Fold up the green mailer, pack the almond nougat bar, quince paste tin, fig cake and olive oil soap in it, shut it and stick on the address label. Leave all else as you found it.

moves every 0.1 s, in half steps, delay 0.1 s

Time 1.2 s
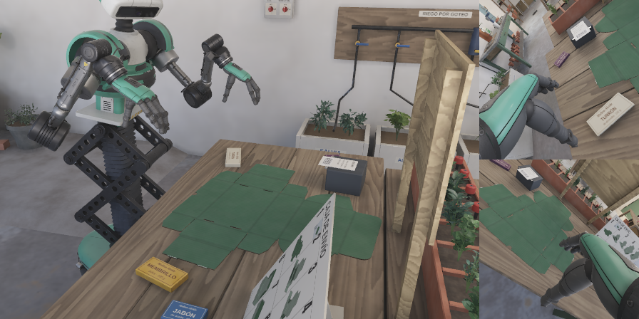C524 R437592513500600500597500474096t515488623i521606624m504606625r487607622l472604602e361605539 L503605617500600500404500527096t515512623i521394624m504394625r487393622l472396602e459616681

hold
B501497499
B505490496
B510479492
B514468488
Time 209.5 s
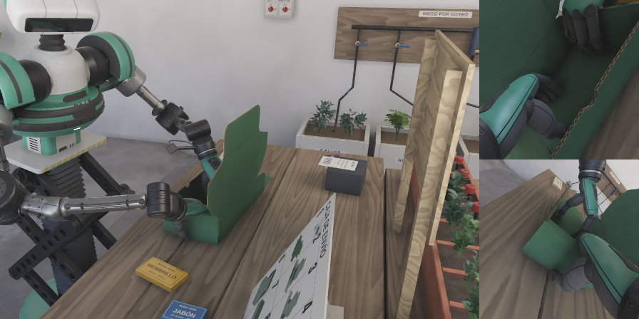C524 R467653478509598517540481589006t516535622i521556624m504556625r487555622l472569609e374608444 L483653514500600500439500580062t515492624i521415625m504415625r487414622l472412609e441620612

Rt500506499i500496499m500496499
Rt500507499m500496499
Rr501497499 L510502516
Rt500507498m500495499 L520498541
Ri499495498 L529496559
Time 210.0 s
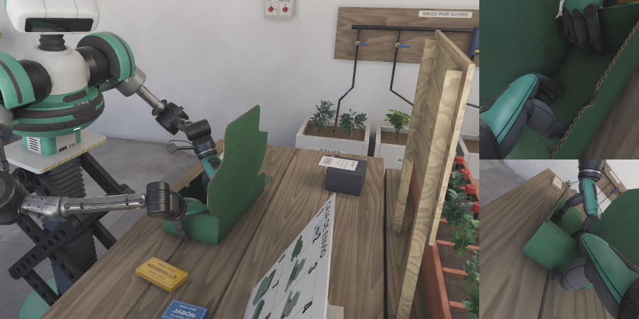C524 R467653478509598517541481589005t516535623i521555624m504555625r487555622l472568609e374608444 L483653514500600500439500580062t515492624i521415625m504415625r487414622l472412609e441620613

L530494560
L523496541t501500500
L512498519
hold
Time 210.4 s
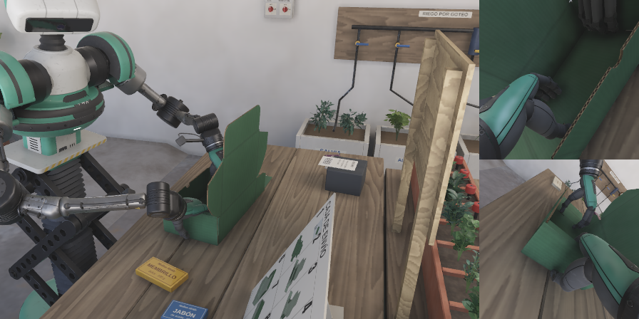C524 R467653478509598517541481589005t516534623i520555624m504554625r488555622l472568609e374608444 L489652527500600500439500580062t515492624i521415625m504415625r487414622l472412609e441617622

hold
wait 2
L503502497
L504504496
hold
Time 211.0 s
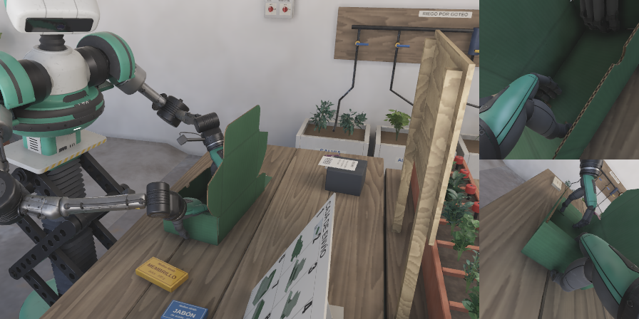C524 R467653478509598517541480589005t516534623i520555624m504554625r488555622l472568609e374608444 L489652527500600500439500580062t515492624i521415625m504415625r487414622l472412609e441617623

hold
hold
R500520497506498509500
R500522497510496516500
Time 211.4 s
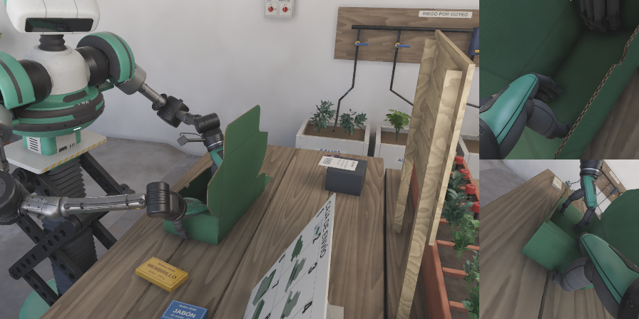C524 R467653478509598518541480589005t516534623i520555624m504554625r488555622l472568609e374608444 L489652527500600500439500580062t515492624i521415625m504415625r487414622l472412609e441617622

R501522496510498519500
R500524497508498520500
hold
R499526496504500513500
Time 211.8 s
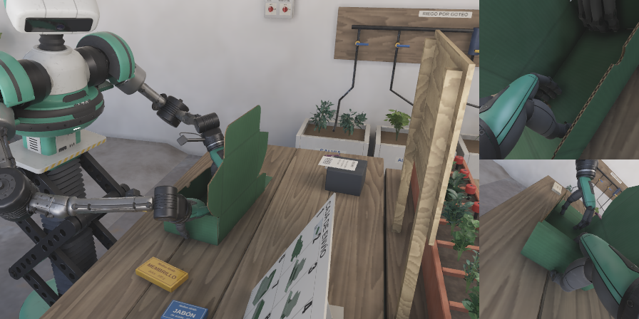C524 R467653478501597523540479589005t516534623i520554624m504553625r488554622l472568609e378608446 L489652527500600500439500580062t515492624i521415625m504415625r487414622l472412609e441617622

hold
hold
R500528497508500517500
R501530496512498521500
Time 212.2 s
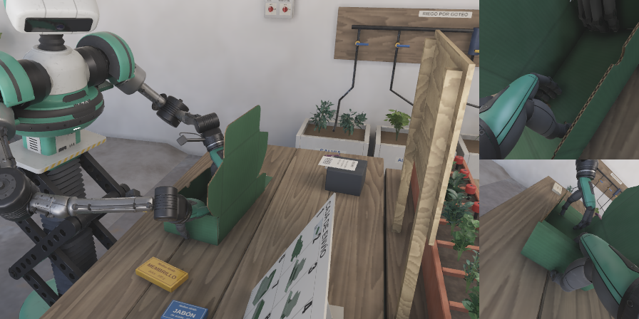C524 R468653478501597523539478589005t516534623i520554624m504553625r488554622l472568609e378608446 L489652527500600500439500580062t515492624i521415625m504415625r487414622l472412609e441617622

R501532496512498524500
R501536496509498527500
hold
R499538496507500521500
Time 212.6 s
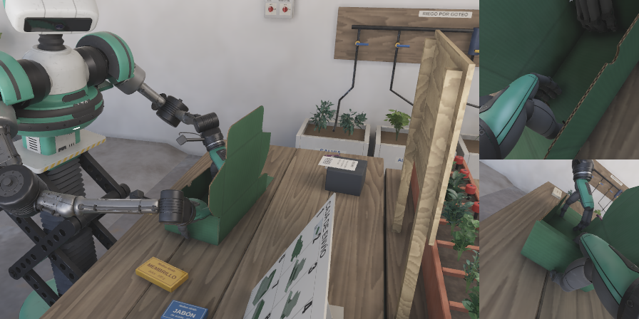C524 R468652478496596527538476589005t516533623i520555624m504553625r488553622l472568609e382607448 L489652527500600500439500580062t515492624i521415625m504415625r487414622l472412609e441617622

hold
hold
hold
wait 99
R497528497500504514500e507496502
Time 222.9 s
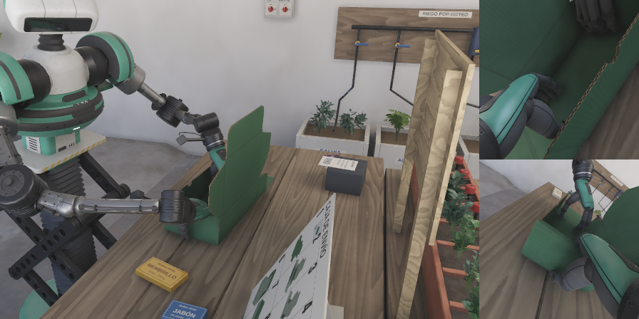C524 R468653478496596527538476589005t516533623i520555624m504553625r488553622l472568609e383607448 L489652527500600500439500580062t515492624i521415625m504415625r487414622l472412609e441617622

R499516499496506507500
R499504499494504503500
R500494500496504501500
R499492501497502503500
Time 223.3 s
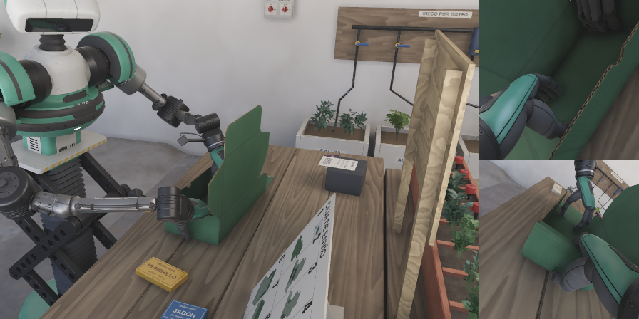C524 R468653478500597523540479589005t516534623i520555624m504553625r488554622l472568609e379607445 L490652527500600500439500580062t515492624i521415625m504415625r487414622l472412609e441617622

Rt501509498i500495499m500496498r500498499
hold
R500500500
Rt500507498i500496499
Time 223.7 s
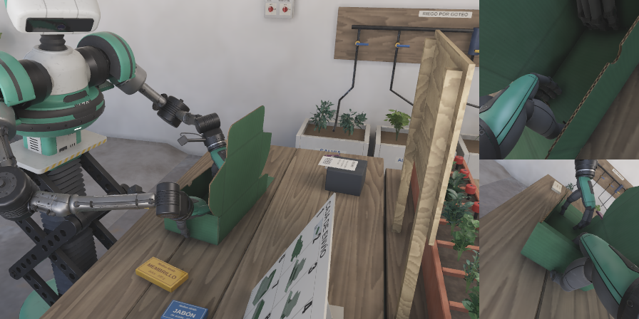C524 R468652478499598521541481589005t516534623i521554625m503553625r488553622l472568609e379606445 L490652527500600500439500580062t515492624i521415625m504415625r487414622l472412609e441617622

R500502500497500500500t500503499i500499499m500499499r500499500
R500502503496502499500t500499500i500501500m500501500r500501500l500501500
R500500503494502497500t500499500i500502500m500501500r500502500l500502500
R499498501494500497500t500498500i500502500m500502500r500502500l500503500
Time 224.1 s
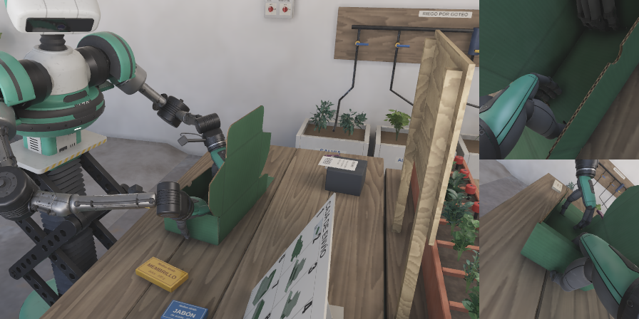C524 R468652478499598520541482589007t516532624i521555625m503554625r488554622l472568609e379606445 L490652526500600500439500580062t515492624i521415625m504415625r487414622l472412609e441617622

R499498501496500499500t500498500i500503500m500503500r500503500l500503500
Rt500494500i500508500m500507500r500507500l500505500
Rt500491501i500512501m500512500r500510499l500508500
Rm501512500r500509500l500505500
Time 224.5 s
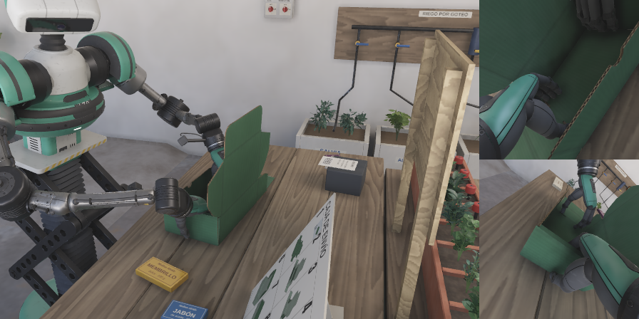C524 R468652478500598517541484590012t516530624i521558625m503557625r488557622l472571609e378606444 L490652526500600500439500580062t515492624i521415625m504415625r487414622l472412609e441617622

R500500500t499497500i500506500r500509500l500501500
Rt499501500l500497500
Rt500501500i500501500m500501500l501496500
Rl501496500
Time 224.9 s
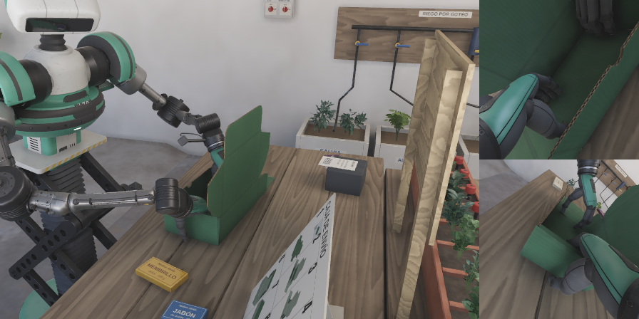C524 R468652478500599517541484590031t515523624i521569625m504570625r488569622l472577609e378606444 L490652526500600500439500580062t515492624i521415625m504415625r487414622l472412609e441617622

hold
Rl500499500
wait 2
R493460504489508500500t500495500i500506500m500506500r500505500l500506500 L501496504499506501500
R489422505479516498500t500492500i500508500m500508500r500508500l500508500 L503494506499512501500
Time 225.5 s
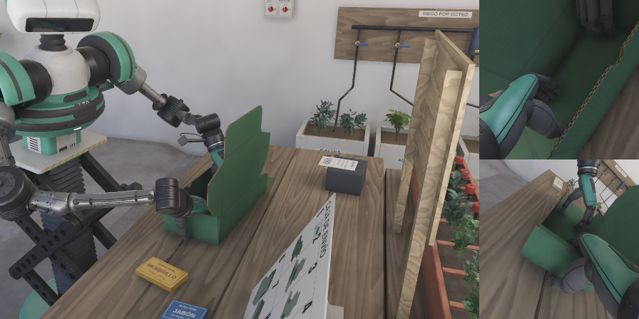C524 R468652478500598517541484590031t515524624i521570625m504570625r488571622l473572609e378606444 L490652526500600500439500580062t515492624i521415625m504415625r487414622l472412609e441617622

R487402504477524500500 L503490509497516500500
R489410503482530504500r500503500 L503492509497516500500
R487434501490534504500 L504492507499514501500
R484462498494536503500e475480477 L504492507499514501500
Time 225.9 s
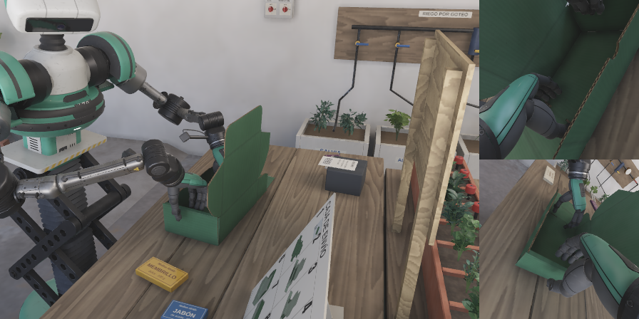C524 R466634478501600502555497583046t515516624i521577625m504578626r488578622l473580609e374599438 L490651528500600499448501585062t515492624i521415625m504415625r487414622l472412609e442615624

R480482497499538501500 L504492507499516501500e510486510
R479490495500538500500 L504492507499516501500
R477494497500538500500 L506490509499514501500
R479496495500540500500 L503490509497514503500
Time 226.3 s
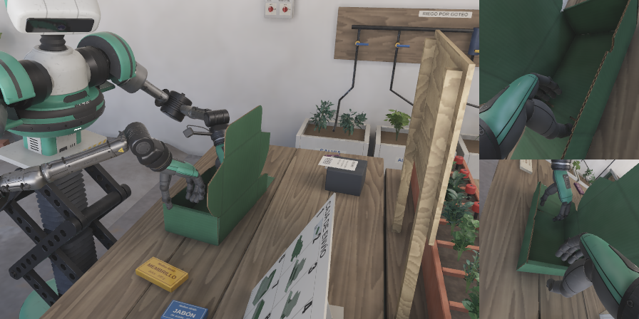C524 R463629478501600500573500568047t515516624i521578625m504578626r488578622l473580609e367596434 L491649529499600498456501590062t515492624i521415625m504415625r487414622l472412609e443612626

R479498495501540501500 L503492509497516503500
R480496497501538501500 L504492510499516501500
R480496497500538500500 L506490509499514501500
R479496495500540500500 L504490507499514501500
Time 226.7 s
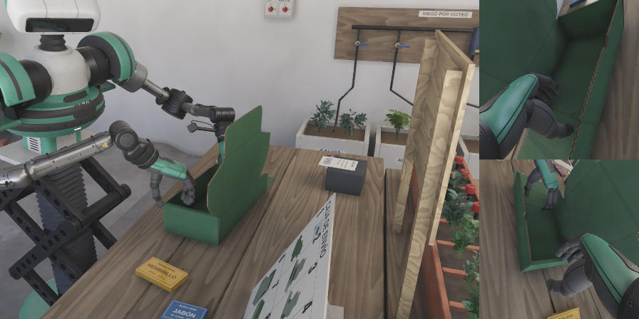C524 R458628477500600500589500545047t515516624i521578625m504578626r488578622l473580609e361596432 L492648531497600497466502594062t515492624i521415625m504415625r487414622l472412609e444610627

R477498497500540500500 L503492509499516501500
R477500500500538500500 L503492509499516501500
R479500501499538501500 L503492509497514503500
R479502501499540501500 L504492510496514501500
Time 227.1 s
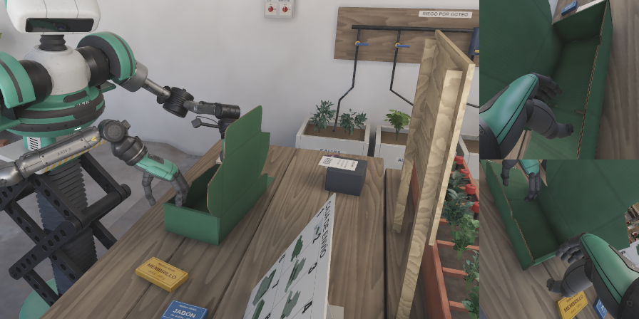C524 R453628476501600500599499515047t515516624i521578625m504578626r488578622l473580609e356595431 L493646533496600496478503598062t515492624i521415625m504415625r487414622l472412609e445609627

R477502502500540500500 L504490510497516500500
R477502502500540500500 L504490507499516501500
R479502501499538501500 L504490507499514501500
R482502501499536501500 L504492507499514501500
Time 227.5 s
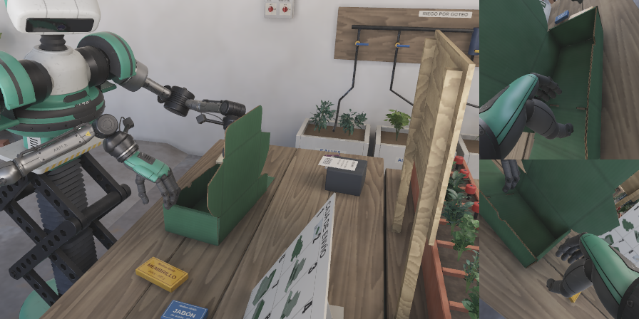C524 R449628476501600500599499485047t515516624i521578625m504578626r488578622l473580609e355597432 L493644535494600495489504599062t515492624i521415625m504415625r487414622l472412609e446608627

R487502501500522500500
R494500500500508500500
R497500500
hold
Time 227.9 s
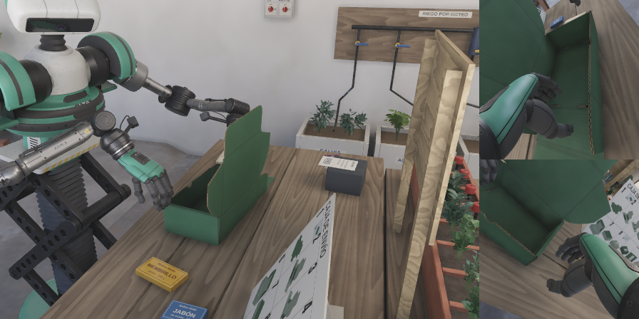C524 R446628476501600499595499469047t515516624i521578625m504578626r488578622l473580609e356599432 L494643535494600495495505600062t515492624i521415625m504415625r487414622l472412609e447608627

hold
hold
L499498501
L497498503
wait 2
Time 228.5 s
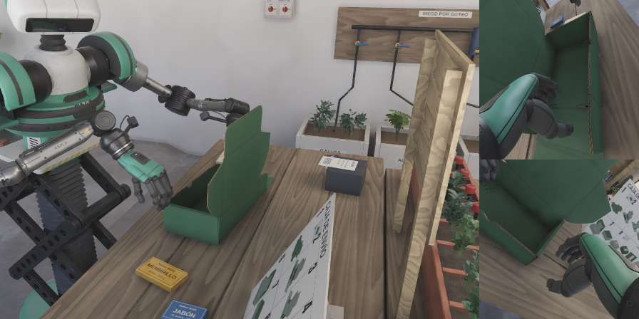C524 R446628476500600499595500469047t515516624i521578625m504578626r488578622l473580609e356599433 L494643536494600495495505600062t515492624i521415625m504415625r487414622l472412609e447607627

hold
B500503500
B500513499
B501527497
B502540496
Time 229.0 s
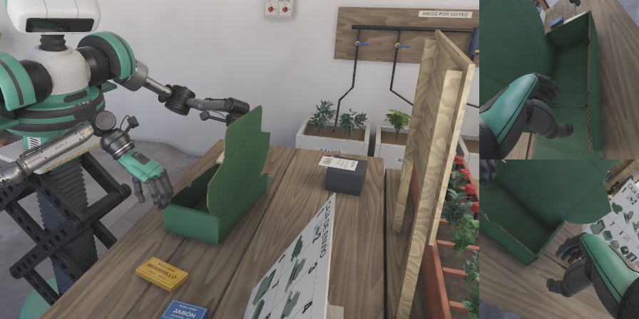C524 R446629477501600500595499469047t515516624i521578625m504578626r488578622l473580609e357599434 L494643537494600495495505600062t515492624i521415625m504415625r487414622l472412609e448607629

B502549496
B502553496
B502553495
B502549495
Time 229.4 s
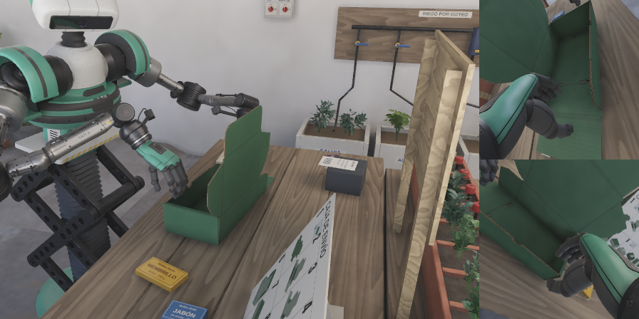C524 R455628494500600499595500468047t515516624i521578625m504578626r488578622l473580609e364599451 L503643553493600495496505600062t515492624i521415625m504415625r487414622l472412609e458607645

B501541496
B501528498
B501514499
hold
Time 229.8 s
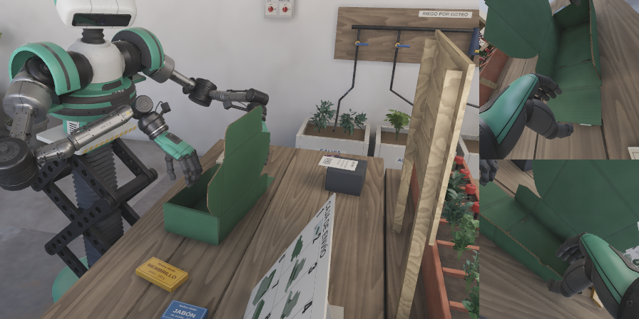C524 R462628509500600499594500467047t515516624i521578625m504578626r488578622l473580609e371599466 L511643567493600494497506600062t515492624i521415625m504415625r487414622l472412609e466607659

hold
hold
hold
hold
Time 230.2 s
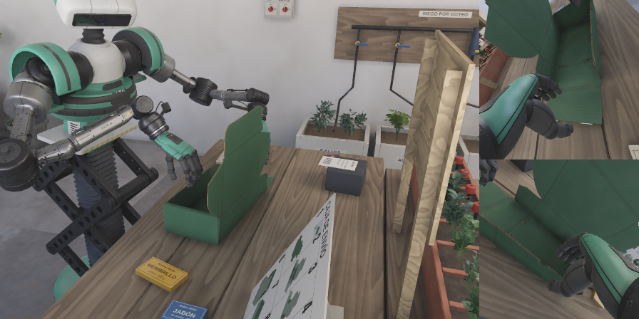C524 R462629508500600499594499467047t515516624i521578625m504578626r488578622l473580609e371599467 L511643566493600495498505600062t515492624i521415625m504415625r487414622l472412609e467607659

hold
hold
R500512497 L524500488499504501500t500501500i500498501m500498500r500499500l500499500
R501526499500498500500 L550502480497508503500t500507500i500493501m500493500r500493500l500495499
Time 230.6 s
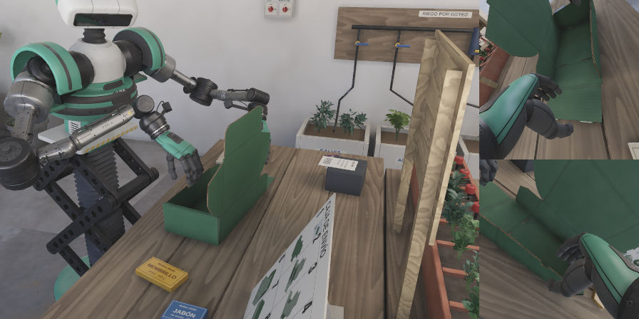C524 R462628508500600499594500467047t515516624i521578625m504578626r488578622l473580609e371599467 L512643567493600495498505600062t515492624i521415625m504415625r487414622l472412609e467607660

R501534499500496500500 L566504476497510503500t500512500i499488500m500488500r500488500l500491497
R500534497500496500500 L564504477497508503500t500516500i499486500m500484500r500484500l500488495
R499534496 L563500479497508503500t500514498i500490499m500486499r500490500
R500532497500498500500 L556498477499508501500t500508498i500494499r500493500l500493496
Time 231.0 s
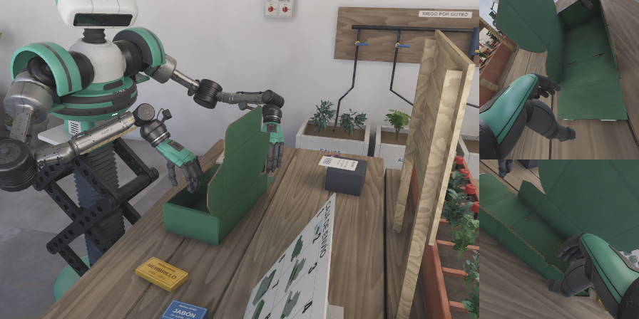C524 R462635508500600499595500469047t515516624i521578625m504578626r488578622l473580609e369600468 L523644562490599493503507600087t515504625i521402626m504402626r487401622l472402606e472607647

R499532499500496500500 L532500464499506501500i500496499m500496500r500496500
R500530497 L504506452500502503500
R499532496500498500500 L485508445500502503500
R500532497500498500500 L483506445500500503500
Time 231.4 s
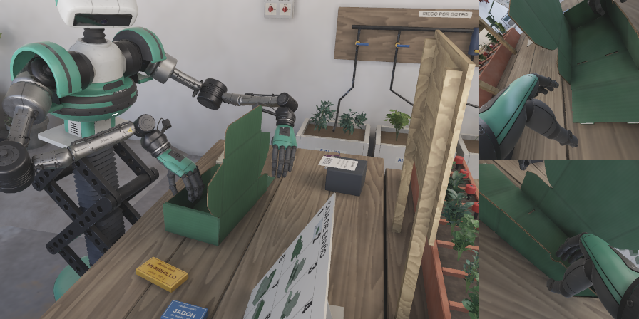C524 R462641507500600499596500471047t515516624i521578625m504578626r488578622l473580609e367601468 L530644555487599493508508599096t515512623i521394624m504393625r487394622l473398603e477603635

R500520497 L488504464500500503500
Ll499498499
L500500500
hold
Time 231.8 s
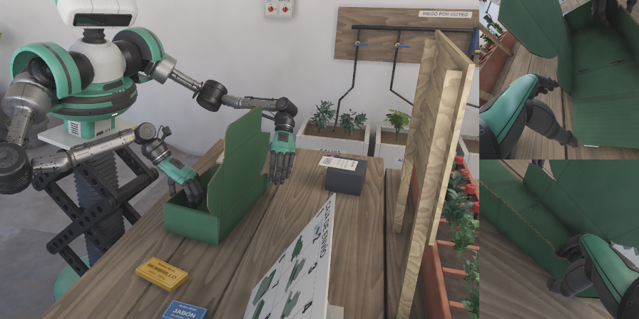C524 R462646507500600499596500472047t515516624i521578625m504578626r488578622l473580609e366602469 L528645547485599493508508599096t515512623i521394624m504393625r487393622l473397603e477603629

hold
hold
Rt500506500i500495500m500495500r500495500l500496500
hold
Rt500505500i500495500m500495500r500495500l500496500
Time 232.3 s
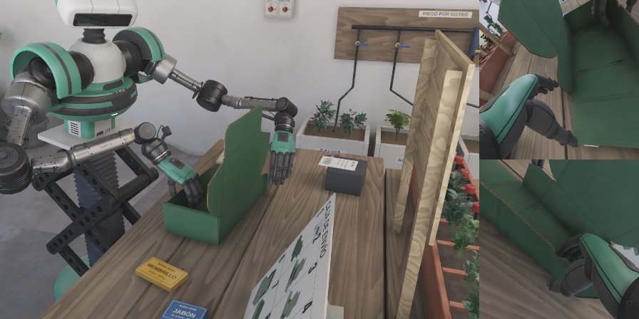C524 R462646507500600499596500472045t515517624i521577625m504577626r488577622l473579609e366602469 L528645547486599493508508599096t515512623i521394624m504393625r487393622l472396602e477603629

Rt500504500i500495500m500495500r500495500l500496500
Rt500504500i500495500m500495500r500495500l500496500
Rt500504500i500495500m500495500r500495500l500496500
Rt500504500i500495500m500494500r500495500l500495500
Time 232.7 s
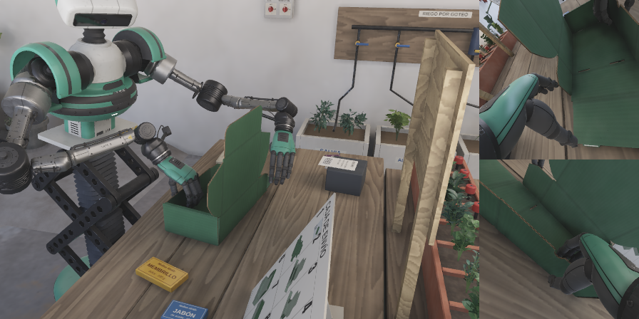C524 R462646507500600499596500472030t515524624i521569625m504569626r488569622l472573609e366602469 L528645547486599493508508599096t515512623i521394624m504393625r487393622l472396602e477603629

Rt500504500i500495500m500494500r500495500l500495500
Rt500504500i500495500m500494500r500495500l500495500
Rt500505500i500495500m500494500r500495500l500495500
Rt499505500i500495500m500494500r500495500l500494500
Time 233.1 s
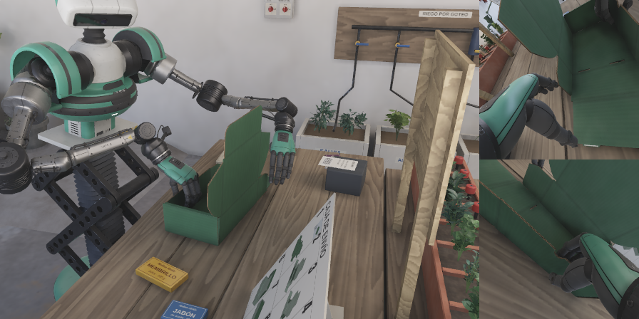C524 R462646507500600499596500472018t516529625i521562626m504562626r488563622l472567609e366602469 L528645547486599493508508599096t515512623i521394624m504393625r487393622l472396602e477603629

Rt499505500i500494500m500494500r500495500l500494500
Rt500505500i500494500m500494500r500495500l500494500
Rt500505500i500494500m500494500r500495500l500494500
Rt500505500i500494500r500495500l500494500
